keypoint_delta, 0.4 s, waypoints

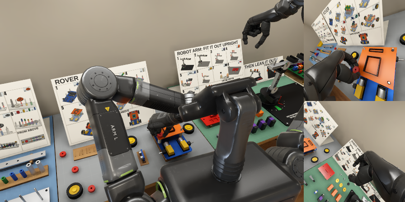R 387 348 768, -1 100 0, -67 -1 74, 17, tips 15 24 124, 15 69 126, 6 44 74, -10 40 66, -21 40 59. L 35 654 575, 0 100 0, 92 0 -39, 17, tips 17 -28 124, 24 -60 126, 6 -61 125, -10 -42 56, -21 -42 51. Base. Camera 758, 0 64 77, 100 0 0

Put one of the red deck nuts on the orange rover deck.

R500500500503500497497500504t500500501i500499500m500500500r500500500l500500501 L500500501478500495522500503t499491498i499505499m500504498r499500500l501501501 B500500500
